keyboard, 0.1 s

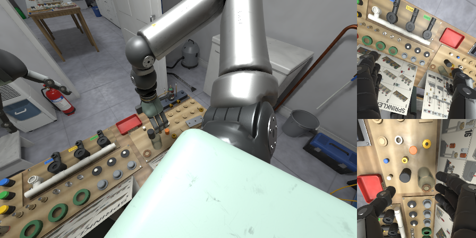R -105 465 346, 0 100 0, 63 0 -78, 72, tips 0 -48 145, 23 42 147, 0 42 147, -23 42 146. L -387 260 251, 0 100 0, 54 0 84, 126, tips 0 76 145, 23 -74 147, 0 -74 147, -23 -74 147. Camera 623, 0 79 62, 100 0 0

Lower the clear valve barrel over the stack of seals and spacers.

R> a2 f14 s10 x3 thumb 0 3 1 index 0 -2 0 middle 0 -2 0 ring 0 -1 0
